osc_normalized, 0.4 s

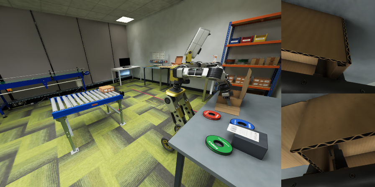R 449 10 818, 42 5 -91, -9 100 1, 24. L 409 241 825, 41 5 -91, -11 99 0, 9. Base. Camera 516 -1115 1282, -70 62 -36, 68 73 -6

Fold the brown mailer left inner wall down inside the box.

[-0.072, -0.060, 0.425, -0.020, 0.199, 0.040, 0.55, 0.000, 0.000, 0.006, 0.000, 0.000, 0.000, 0.89, 0.000, 0.000, 0.000]
